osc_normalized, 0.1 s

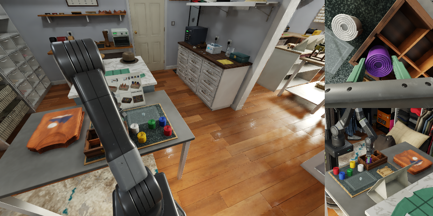R 534 64 100, 0 -1 -100, -70 71 0, 55. Base. Camera -88 -28 728, 72 -25 -65, -33 -94 0

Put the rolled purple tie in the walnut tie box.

[0.006, -0.002, -0.012, 0.000, 0.000, 0.000, 0.19, 0.000, 0.000, 0.000]
